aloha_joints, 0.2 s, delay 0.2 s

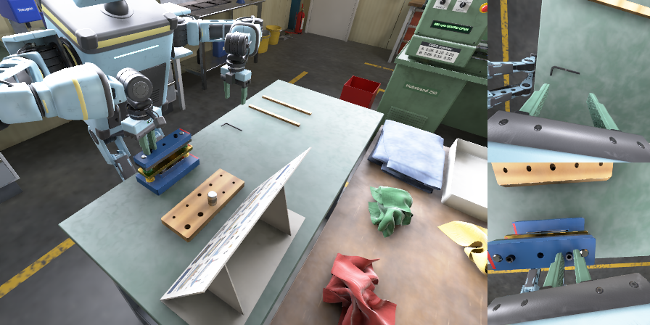R joints 123 44 -101 127 -84 84 68, 376 -167 144, 0 0 -100, 22 -98 0, 19. L joints 107 60 -82 130 93 -95 -18, 373 252 151, 0 0 -100, 100 5 0, 70. Torso joints 457. Base. Camera 975 -494 660, -44 60 -67, 78 62 4
[1.874, 1.055, -1.423, 2.263, 1.618, -1.667, -0.314, 0.64, 2.143, 0.775, -1.755, 2.212, -1.462, 1.459, 1.194, 0.17, 0.457, 0.000, 0.000, 0.000]

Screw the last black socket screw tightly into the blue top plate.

[1.873, 1.055, -1.423, 2.262, 1.617, -1.667, -0.314, 0.64, 2.112, 0.781, -1.720, 2.216, -1.478, 1.478, 0.247, 0.17, 0.457, 0.000, 0.000, 0.000]
